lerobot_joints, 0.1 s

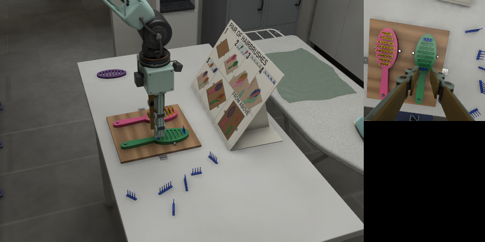R joints 0 44 96 0 40 -1, 852 -3 953, 0 0 -100, 1 -100 0, 34. Torso joints 153. Base. Camera 577 -1039 1779, 26 76 -60, 95 -32 1
{"j1.pos": 0.3, "j2.pos": 43.6, "j3.pos": 96.0, "j4.pos": 0.1, "j5.pos": 40.2, "j6.pos": -1.1, "grip.pos": 19, "t1.pos": 153.2, "forward.pos": 0.0, "left.pos": 0.0, "turn_left.pos": 0.0}

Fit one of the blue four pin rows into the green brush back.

{"j1.pos": 2.4, "j2.pos": 41.5, "j3.pos": 97.6, "j4.pos": 0.5, "j5.pos": 41.1, "j6.pos": -8.0, "grip.pos": 19, "t1.pos": 153.3, "forward.pos": 0.1, "left.pos": -0.1, "turn_left.pos": 0.0}
